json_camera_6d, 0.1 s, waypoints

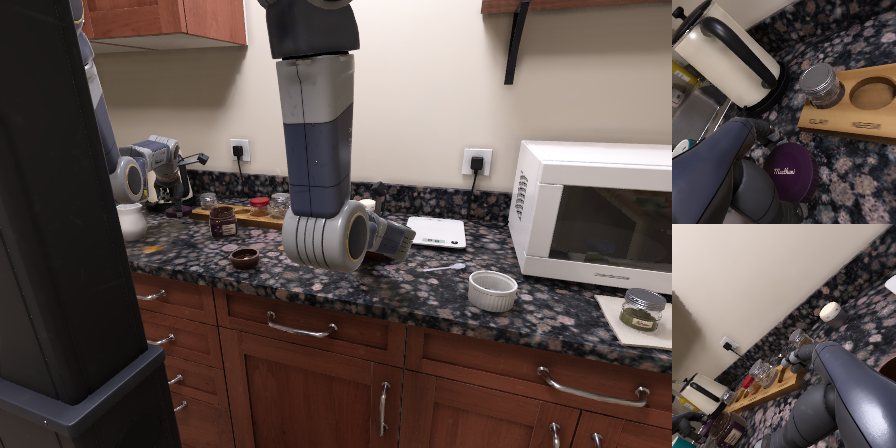R -18 -28 919, -90 -6 43, 42 -32 85, 91, tips 15 -6 124, 24 100 125, 6 100 125, -10 40 66, -21 39 59. L -495 -43 1141, 1 94 35, 44 31 -84, 68, tips 15 -8 124, 24 -90 125, 6 -91 125, -10 -40 60, -21 -40 54. Base. Camera 409, -1 -94 -35
{"right": {"position": [-0.018, -0.028, 0.919], "rotation": [-0.091, -0.945, -0.313, 0.422, -0.321, 0.848], "gripper": 0.091, "thumb": [0.015, -0.006, 0.124], "index": [0.024, 0.100, 0.125], "middle": [0.006, 0.100, 0.125], "ring": [-0.010, 0.040, 0.066], "little": [-0.021, 0.039, 0.059]}, "left": {"position": [-0.495, -0.043, 1.141], "rotation": [0.900, -0.162, 0.406, 0.436, 0.310, -0.845], "gripper": 0.068, "thumb": [0.015, -0.008, 0.124], "index": [0.024, -0.090, 0.125], "middle": [0.006, -0.091, 0.125], "ring": [-0.010, -0.040, 0.060], "little": [-0.021, -0.040, 0.054]}, "base": [0.000, 0.000, 0.000]}

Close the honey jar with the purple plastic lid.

{"right": {"position": [-0.018, -0.028, 0.919], "rotation": [-0.089, -0.946, -0.313, 0.422, -0.320, 0.848], "gripper": 0.092, "thumb": [0.016, -0.007, 0.125], "index": [0.024, 0.100, 0.125], "middle": [0.006, 0.100, 0.125], "ring": [-0.010, 0.040, 0.065], "little": [-0.021, 0.039, 0.060]}, "left": {"position": [-0.443, -0.097, 1.099], "rotation": [0.806, -0.211, 0.553, 0.591, 0.271, -0.759], "gripper": 0.053, "thumb": [0.017, -0.045, 0.116], "index": [0.022, -0.069, 0.124], "middle": [0.006, -0.073, 0.122], "ring": [-0.010, -0.041, 0.057], "little": [-0.021, -0.040, 0.052]}, "base": [0.000, 0.001, 0.000]}
